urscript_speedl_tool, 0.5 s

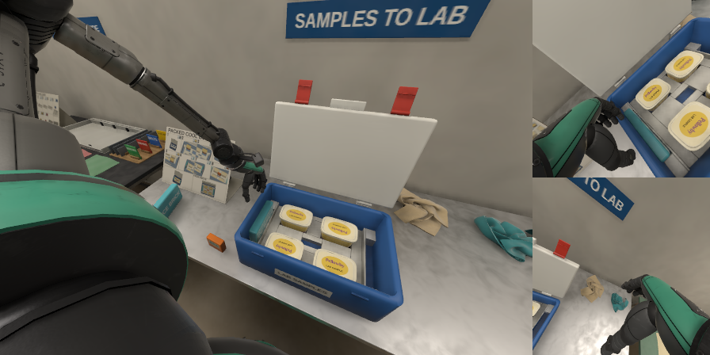R 482 -31 233, 0 100 0, 57 0 82, 96, tips 15 -12 123, 21 106 124, 4 106 125, -13 107 122, -28 104 102. L -44 416 432, -1 98 -20, -58 -17 -80, 56, tips 15 -12 124, 21 -82 125, 4 -82 125, -13 -83 121, -27 -85 109. Base. Head 35 38. Camera 1453, -1 63 78, 100 1 0

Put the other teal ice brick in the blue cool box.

speedl(in_tool([0.000, 0.000, 0.000, 0.00, 0.00, 0.00]), a=5) # right
rq_move(0) # right
set_thumb([0.000, 0.000, 0.000]) # right
set_index([0.000, 0.000, 0.000]) # right
set_middle([0.000, 0.000, 0.000]) # right
set_ring([0.000, 0.000, 0.000]) # right
set_little([0.000, 0.000, 0.000]) # right
speedl(in_tool([-0.081, 0.013, -0.030, 0.13, 0.08, -0.58]), a=5) # left
rq_move(107) # left
set_thumb([0.000, 0.000, 0.000]) # left
set_index([0.000, 0.000, 0.000]) # left
set_middle([0.000, 0.000, 0.000]) # left
set_ring([0.000, 0.000, 0.000]) # left
set_little([0.000, 0.000, 0.000]) # left
set_base([0.000, 0.000, 0.000])
set_head([0.00, 0.00])
